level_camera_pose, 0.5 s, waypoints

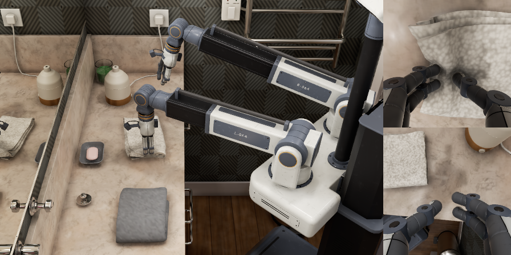R -102 1135 1706, -27 96 4, -19 -10 98, 13, tips 0 -16 146, 12 14 147, -12 15 146. L -152 1281 1445, 0 100 -3, -16 3 99, 15, tips 0 16 146, 12 -17 147, -12 -16 147. Camera 1308, 1 63 78, 100 -1 0
R474784676473596504481490598013t500500500i500500500m500500500 L462820611500600497484503599015t500500500i500500500m500500500

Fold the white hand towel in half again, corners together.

Ri500501500m500500501 L462821613500600495484505599000t500489497i500509497m500510498
